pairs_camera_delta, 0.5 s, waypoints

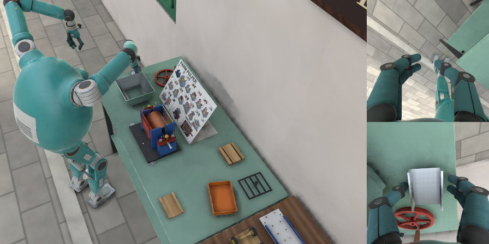R -312 -332 2261, 10 61 79, -23 -76 61, 79, tips 0 -49 146, 12 48 147, -12 48 147. L -695 -490 2192, -3 63 77, 89 37 -26, 26, tips 0 22 145, 12 -21 146, -12 -22 147. Base. Camera 1581, 4 -63 -77

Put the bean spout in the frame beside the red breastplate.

R: position x=+0 y=+0 z=+0 grip=-31 thumb thumb_x=+0 thumb_y=+13 thumb_z=+0 index index_x=+0 index_y=-14 index_z=+0 middle middle_x=+0 middle_y=-14 middle_z=+0 | L: position x=+0 y=+0 z=+0 grip=+1 thumb thumb_x=+0 thumb_y=+1 thumb_z=+1 index index_x=+0 index_y=+0 index_z=+0 middle middle_x=+0 middle_y=-1 middle_z=+0 | base forward=+0 left=+0 turn_left=+0.0
